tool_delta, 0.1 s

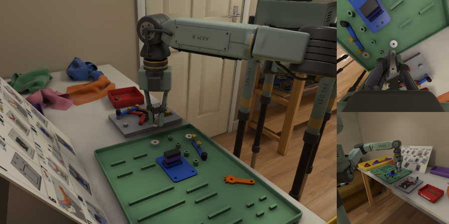R -31 351 656, 0 100 0, -100 0 7, 13. Camera 436, 0 45 89, 100 -1 0

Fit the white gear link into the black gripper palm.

R451516501500500505494
